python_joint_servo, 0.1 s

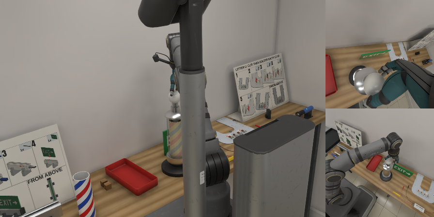R joints 16 23 -18 65 4 86 26, 457 -203 336, -25 42 -87, 45 -75 -49, 66, tips 13 0 104, 18 79 105, 3 78 105. Torso joints 516. Base. Camera -574 607 831, 75 -54 -39, -60 -80 -6
arm.servo_j([0.285, 0.403, -0.311, 1.141, 0.062, 1.495, 0.462])
arm.gripper.move(0.066)
arm.move_thumb(0.013, 0.000, 0.104)
arm.move_index(0.018, 0.079, 0.105)
arm.move_middle(0.003, 0.078, 0.105)
torso.move(0.516)
base.move(0.000, 0.000, 0.000)

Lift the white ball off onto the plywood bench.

arm.servo_j([0.192, 0.381, -0.414, 1.184, 0.024, 1.541, 1.085])
arm.move_index(0.018, 0.078, 0.105)
